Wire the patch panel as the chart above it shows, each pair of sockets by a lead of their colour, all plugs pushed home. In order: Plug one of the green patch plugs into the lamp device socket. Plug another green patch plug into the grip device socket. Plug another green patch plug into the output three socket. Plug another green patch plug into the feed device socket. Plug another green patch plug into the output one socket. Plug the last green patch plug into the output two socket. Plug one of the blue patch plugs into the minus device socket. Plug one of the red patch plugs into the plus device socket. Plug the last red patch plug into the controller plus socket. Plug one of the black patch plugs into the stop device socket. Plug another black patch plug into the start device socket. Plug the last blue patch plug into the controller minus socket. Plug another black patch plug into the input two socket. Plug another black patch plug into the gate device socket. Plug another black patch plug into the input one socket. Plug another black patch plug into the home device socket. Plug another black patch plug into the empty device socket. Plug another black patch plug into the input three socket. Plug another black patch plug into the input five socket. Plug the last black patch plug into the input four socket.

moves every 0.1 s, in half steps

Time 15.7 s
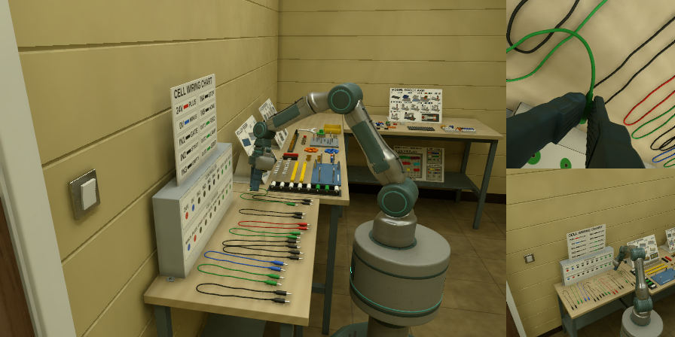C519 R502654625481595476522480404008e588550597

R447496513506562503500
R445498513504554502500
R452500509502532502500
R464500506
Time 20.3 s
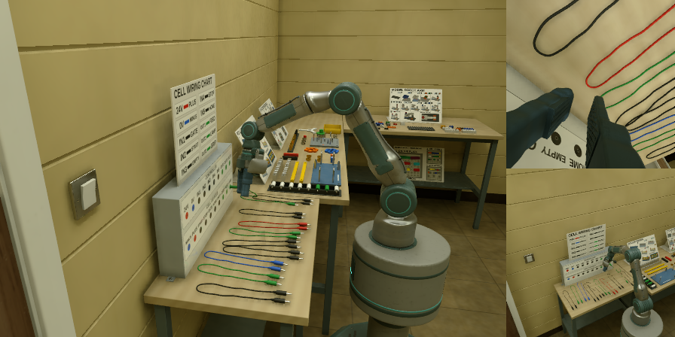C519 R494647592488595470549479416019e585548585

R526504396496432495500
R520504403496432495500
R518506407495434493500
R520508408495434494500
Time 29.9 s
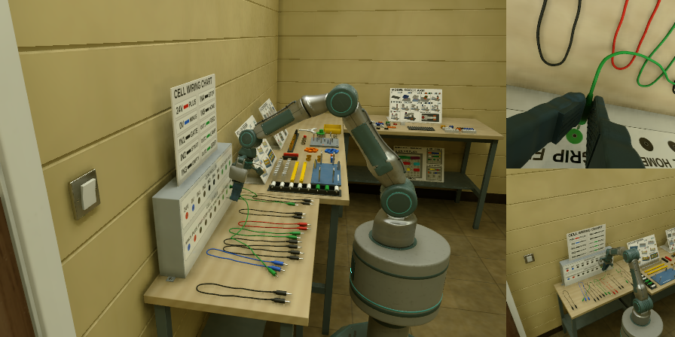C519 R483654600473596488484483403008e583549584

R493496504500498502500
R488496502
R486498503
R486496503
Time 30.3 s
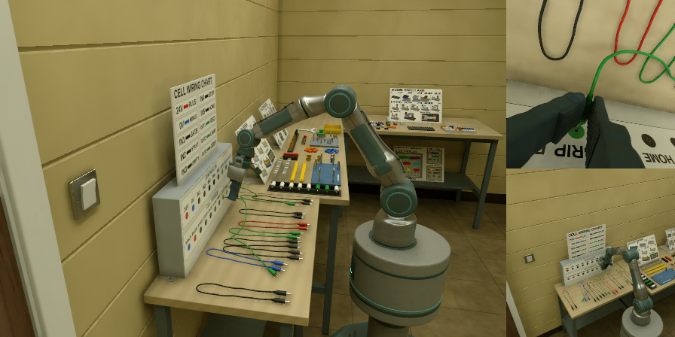C519 R480654601473595488485483403008e581551585

R488496502
R494498501
hold
R500498500
hold
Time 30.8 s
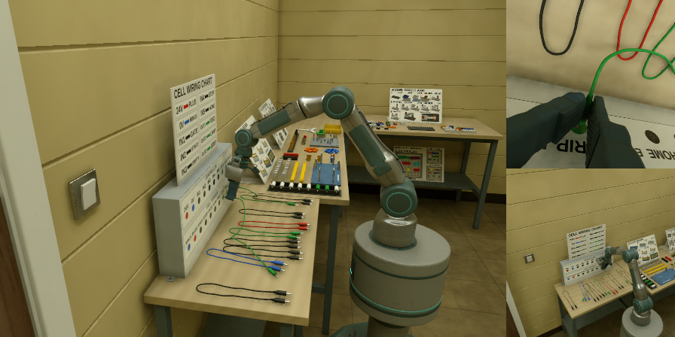C519 R479653602473595488485483403008e580552585

R498498500
R488498502
R480500504
R480500504
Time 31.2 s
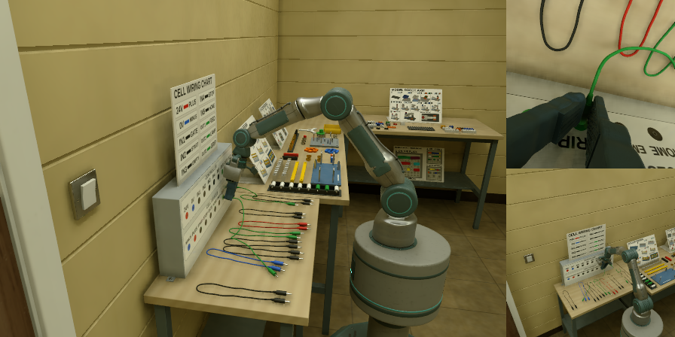C519 R476654602473596488485483403008e578553586

R482500503
hold
R492500502
R496498501
R500498500
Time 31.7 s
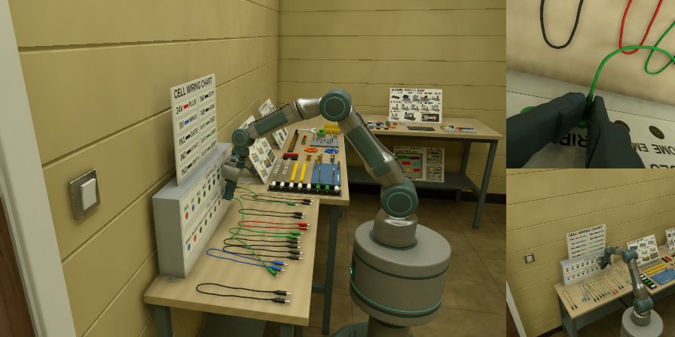C519 R476654602473596488485483403008e577554586

hold
hold
R500498500500500502515
R500498500500500502509
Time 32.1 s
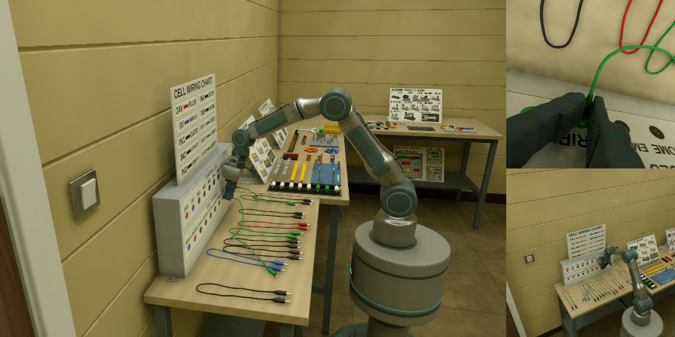C519 R476654602473595488485483403010e577553586

hold
hold
hold
hold
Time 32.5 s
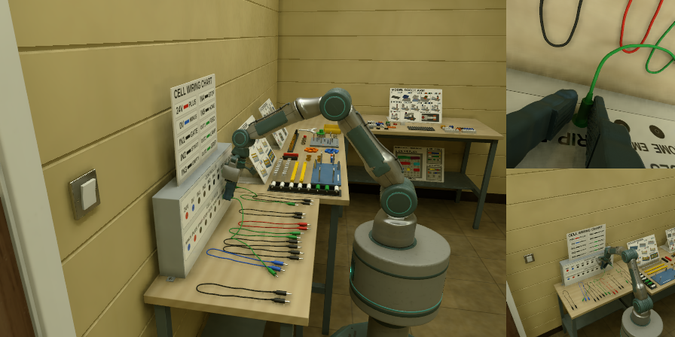C519 R475654602472595488485483403017e577553586

R506494501
R516478497500496500500
R527462484500490500500
R542460451500476498500
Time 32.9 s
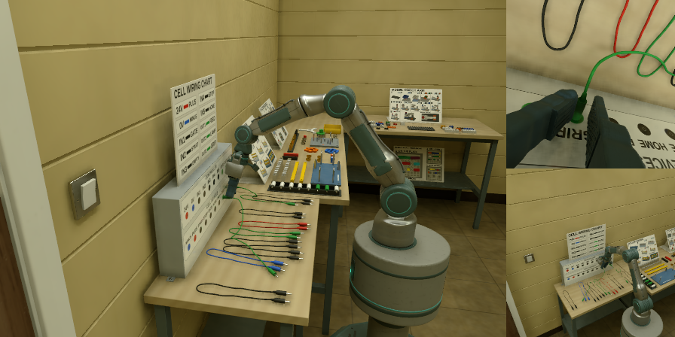C519 R479649600473595486491483402017e581551585

R551472417501460496505
R553486396502446496500
R550498387500438494500
R546506390501434494497
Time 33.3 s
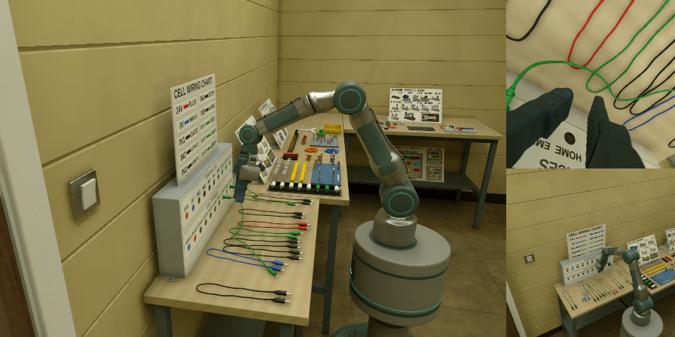C519 R490647577483596479529484406022e587546578

R541510398501432494500
R540508406502432494500
R538508409503432495500
R535506410505432496500
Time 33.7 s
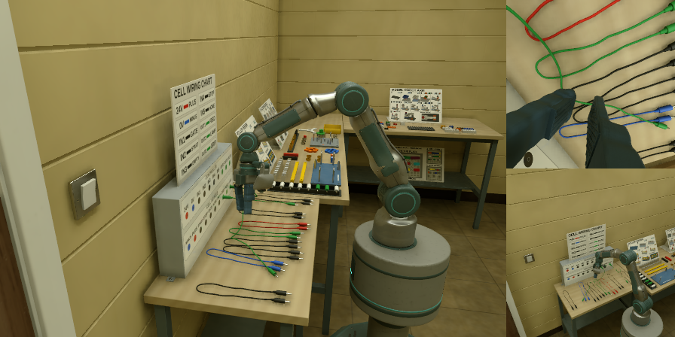C519 R498649557498597477571485431019e586546571

R534504411504434495500
R535506414503434497500
R536508416503434498500
R536508415504434500500
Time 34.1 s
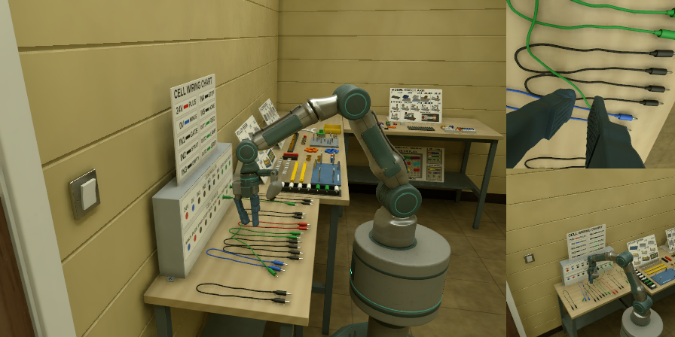C519 R505651538510598483595485473019e584547563

R533506413504434500500
R535508407504434499500
R537510403504434500500
R539512401504436502500
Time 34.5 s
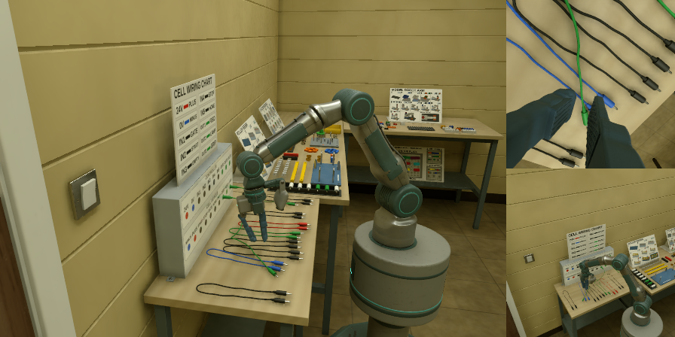C519 R513654517516599494597486521019e584549552

R538514400504442503500
R535520408501454502500
R532526422502464501500
R527532453500480500500
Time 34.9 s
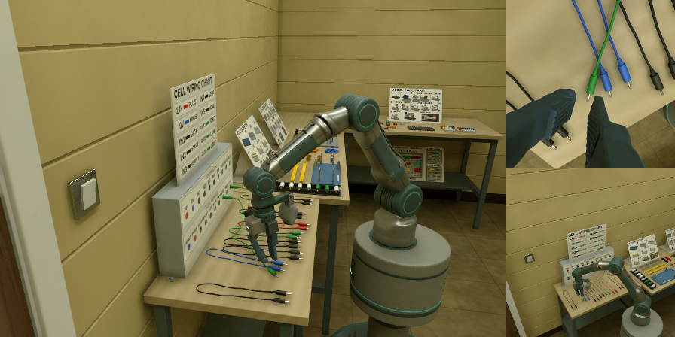C519 R520659499516599502585486551019e584552541

R522536478499492502500
R512522495
R506506501
hold
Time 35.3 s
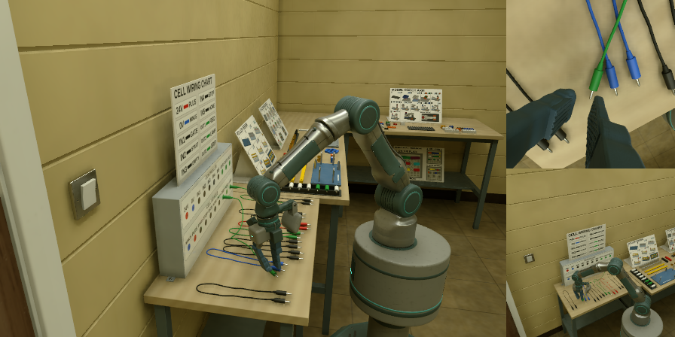C519 R522663497515599501584487552019e584553538

hold
hold
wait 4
R512508503
R522518506
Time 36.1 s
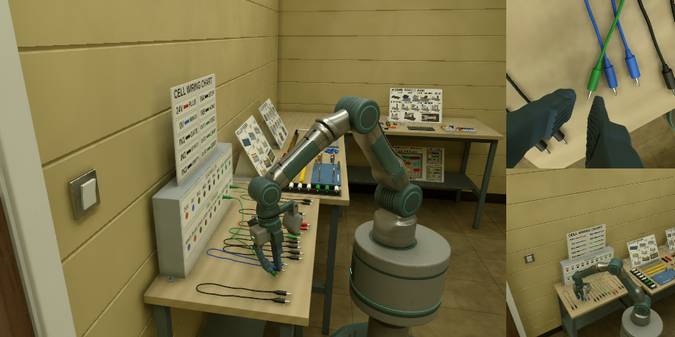C519 R523665498515599501584487552019e584553538

R522524506
R516524505
R508524502
R503520507
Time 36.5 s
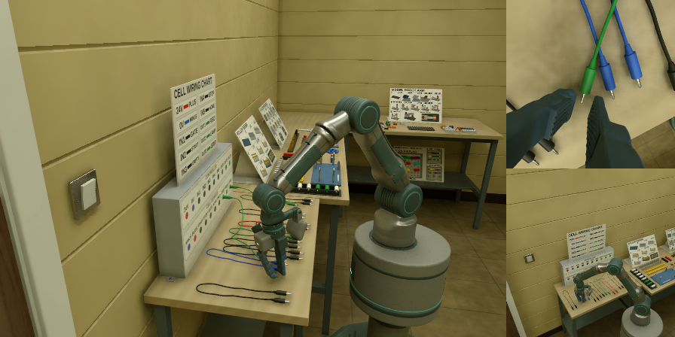C519 R525671498515599501584487552019e584553538

R493512519
R485504533
R479502539
R480502537502500497495
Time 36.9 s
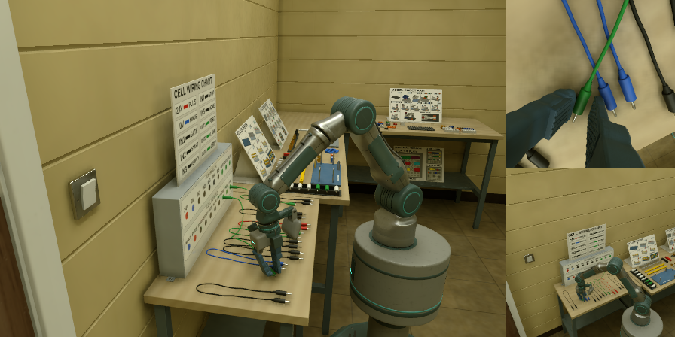C519 R522672505515599501584486552019e582554540

R488502523510500483500
R495502509519500469492
R500506500518500469500
R503508499514500480500
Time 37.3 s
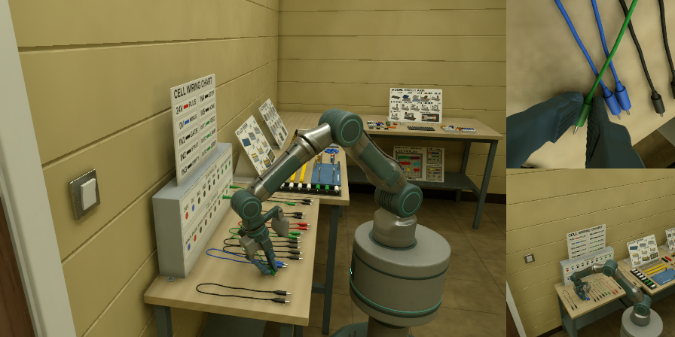C519 R520673507534593512580465549011e572562537

R504508500508500491500
R504510500502500497497
R503510502498500499497
R503512502498500499495
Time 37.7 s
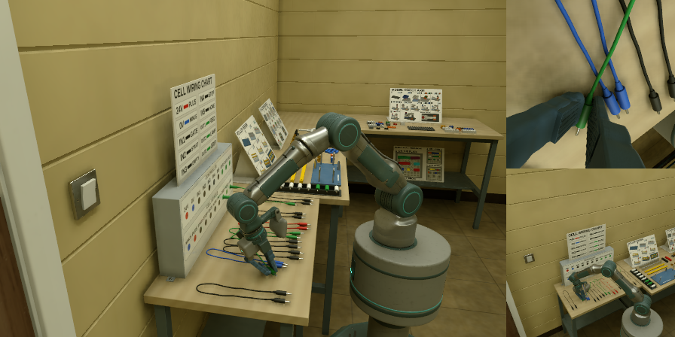C519 R520673507536592514579462549009e570565535

R503510502
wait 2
R503506502
R503494502
R502480501
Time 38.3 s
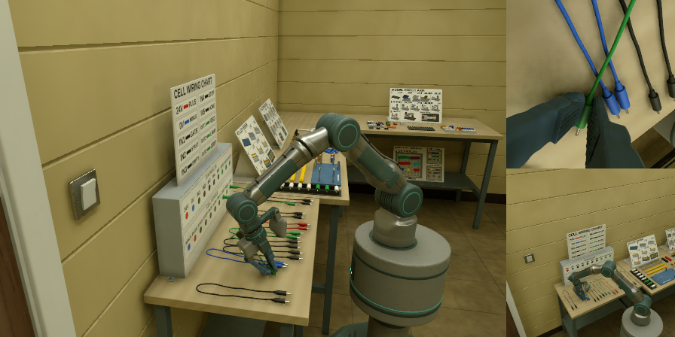C519 R520673507537592514579462549009e570565535

R498460499
R498452496
R498468496
hold
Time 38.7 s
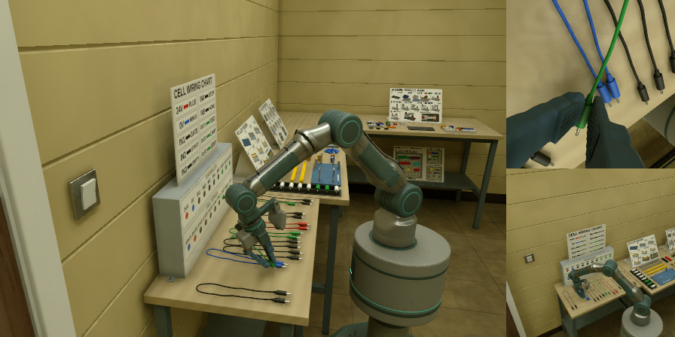C519 R519666506536592513579462549009e571563536

R502496501
hold
hold
hold
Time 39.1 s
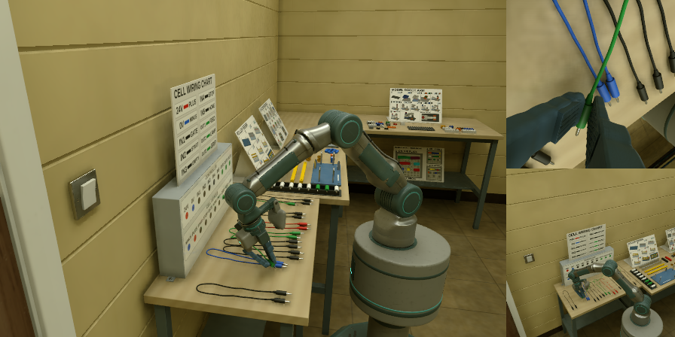C519 R519666506536592513579462549009e571563536

R500478521500504500500
R497458545499512502500
R494448575498526503500
R493454596500538504500
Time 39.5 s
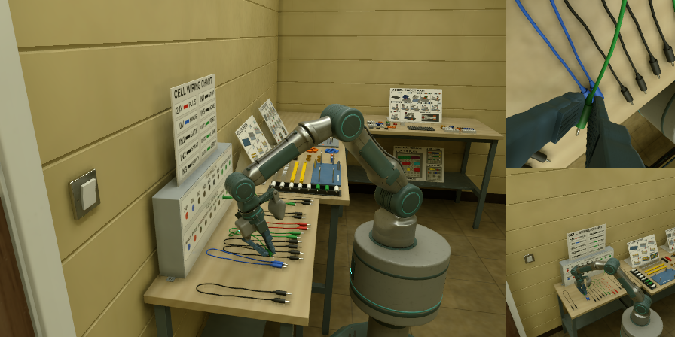C519 R518659515536593509584464541009e574558543

R487460606500548504500
R483462605501556504500
R481464605501560504500
R483466605501562506500
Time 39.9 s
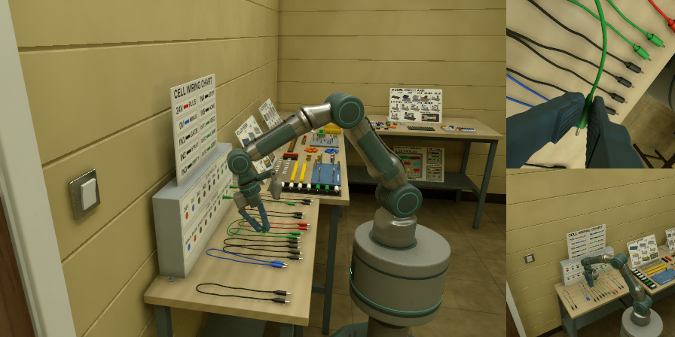C519 R514651537534594494594466505009e578552558

R483466602502564506500
R485466598503564506500
R486468597503564505500
R486468598505564507500
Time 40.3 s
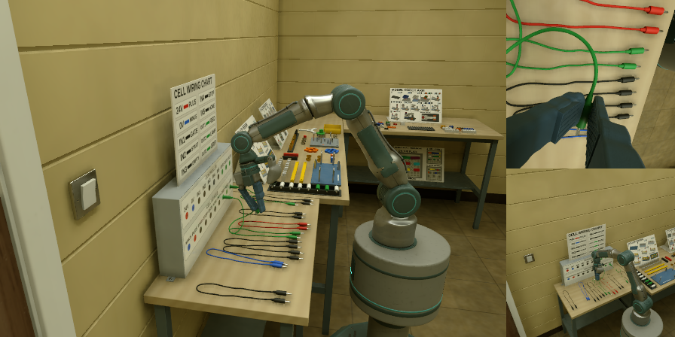C519 R510645559524595481587471460009e583548570

R485470596505564506500
R481470596505564504500
R480470595505564503500
R481470597506564505500
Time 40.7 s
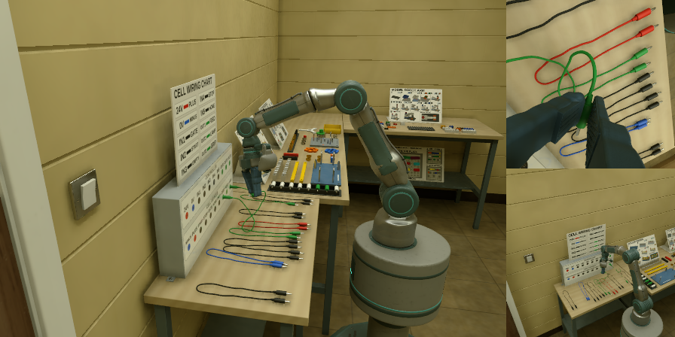C519 R506639580510596476558475423009e588545578

R481468600506564505500
R483470605508564502500
R479470608508560501500
R476470610506556502500
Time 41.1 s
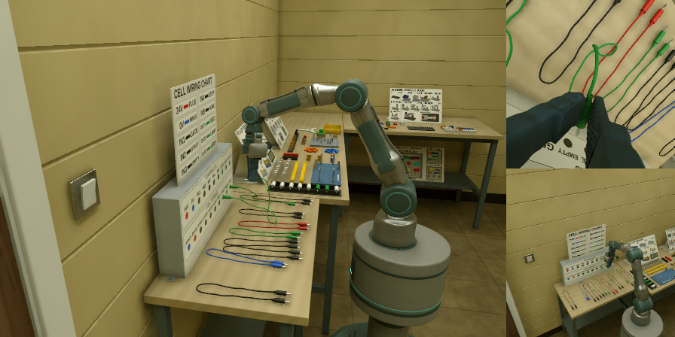C519 R501632603497598479517479404009e590545585

R475470603506548501500
R475472591506538500500
R472478573504528500500
R469486555504520500500
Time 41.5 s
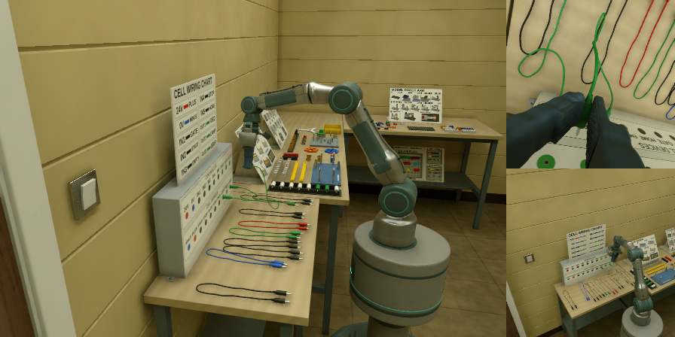C519 R496627623492598483487482402009e586549593

R468494533
R472498515
R485498505
hold
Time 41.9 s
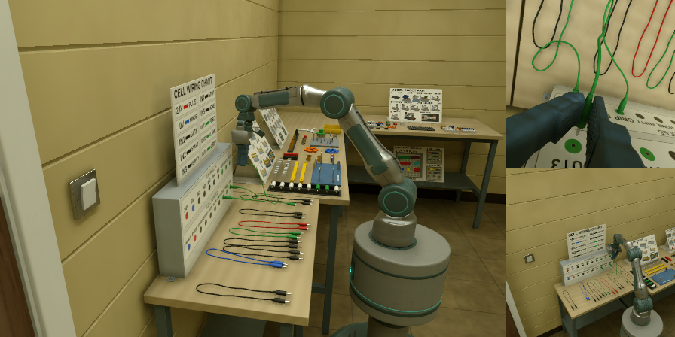C519 R490627628491598484483483403009e581554596

R502496498
hold
hold
hold
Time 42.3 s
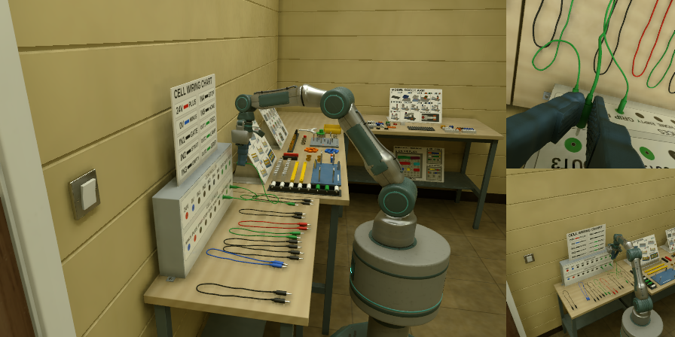C519 R490626628491598485483483403009e581554596

hold
hold
hold
hold
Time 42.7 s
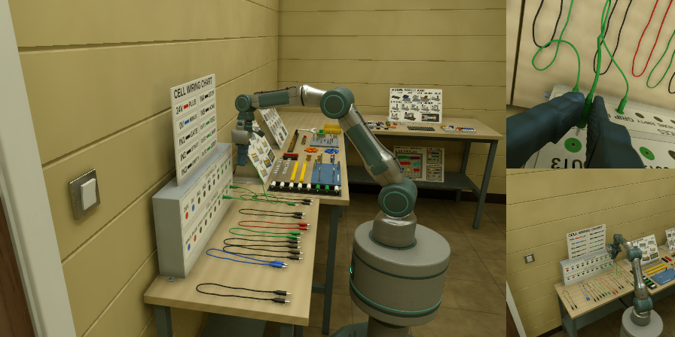C519 R490626628491598485484483403009e581554596

R496500501500498502500
R488500502501498504500
R482500503501498504500
R482498503
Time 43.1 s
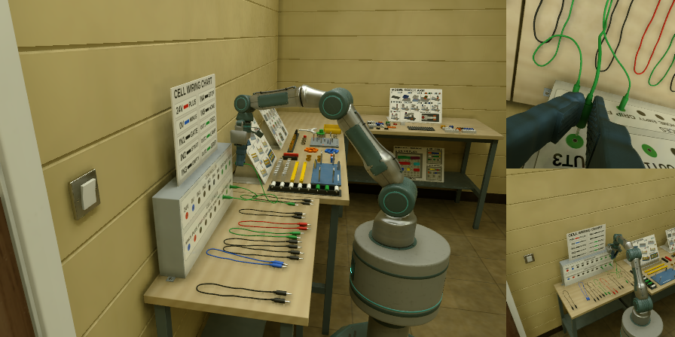C519 R487627628490598485485483403009e579555597

R484498503
R488498502
R494498501
hold
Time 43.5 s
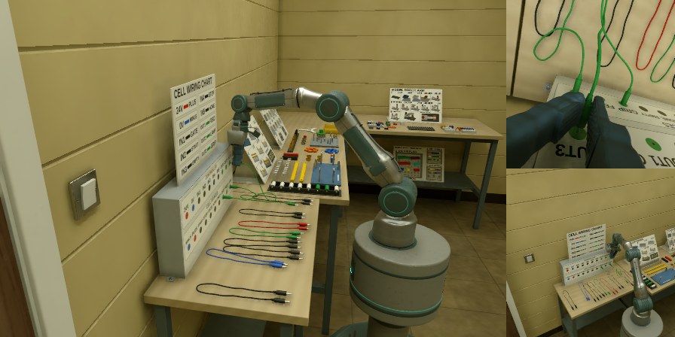C519 R484627629489598484486483403009e577557598

hold
R490498504
R482498503
R480500503
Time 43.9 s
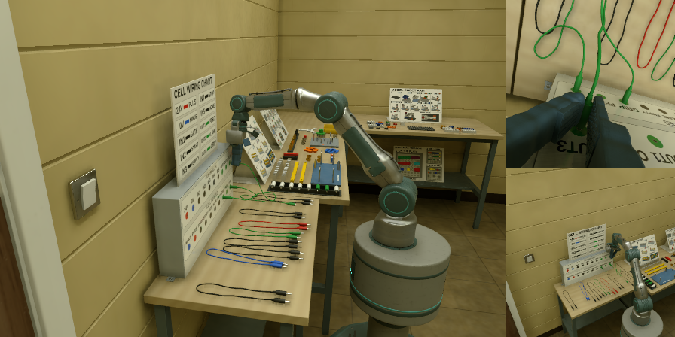C519 R483627629490598484486483403009e575559598

R482500503
hold
R494500503
R498498502
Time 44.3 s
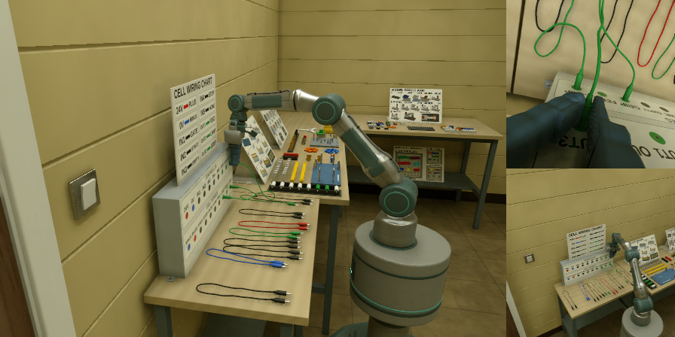C519 R482627629490598484485483403009e574560599

R500498502
hold
hold
R500498502500500502514
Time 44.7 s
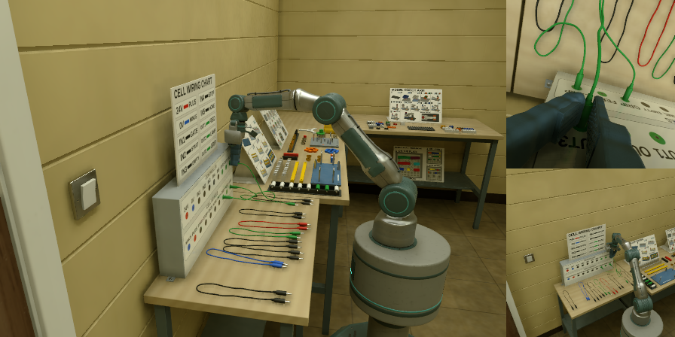C519 R482627629490598484485483403008e574560599

R500498502500500502509
hold
hold
R512486500500498500500
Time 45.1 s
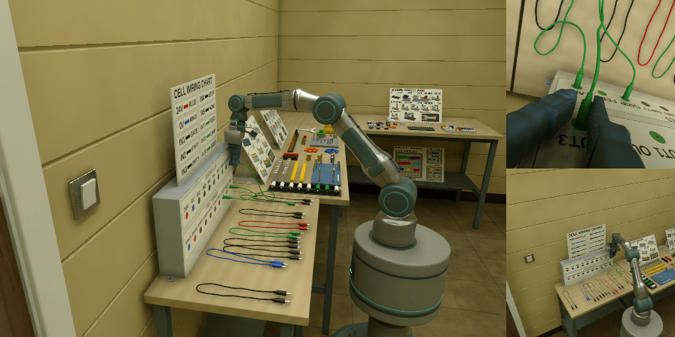C519 R481627629489598484486483403018e574559599

R526468498500492500500
R552460482500478502500
R575472457501456504500
R585492440500442504503
